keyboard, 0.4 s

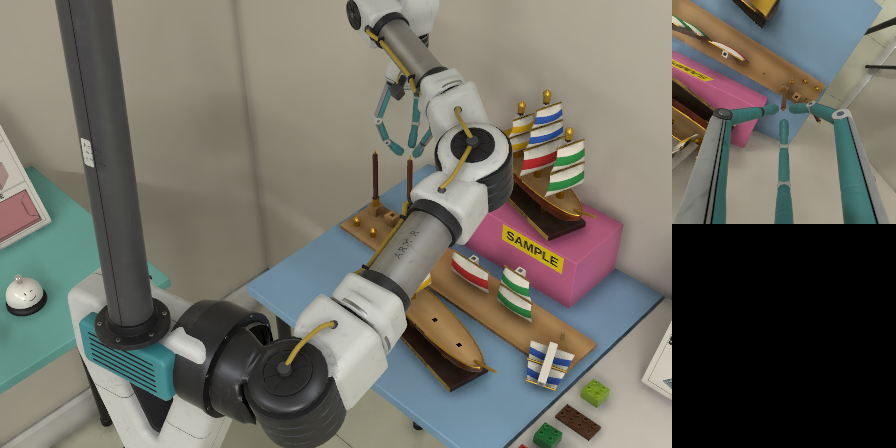R 87 1016 1358, 0 100 0, -67 0 75, 19, tips 0 -16 200, 14 8 200, -14 8 200. Base. Camera 1230, -3 66 75, 100 4 0

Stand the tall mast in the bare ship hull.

> f69 w1 q1
